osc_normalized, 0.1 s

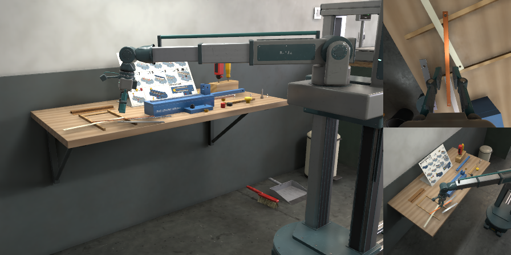R 694 -552 882, 19 -6 -98, -32 -95 0, 24. Base. Camera 1324 870 1227, -55 -79 -27, -82 57 -1

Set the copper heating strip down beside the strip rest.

[0.000, 0.000, -0.016, 0.000, 0.000, 0.000, 0.50, 0.000, 0.000, 0.000]
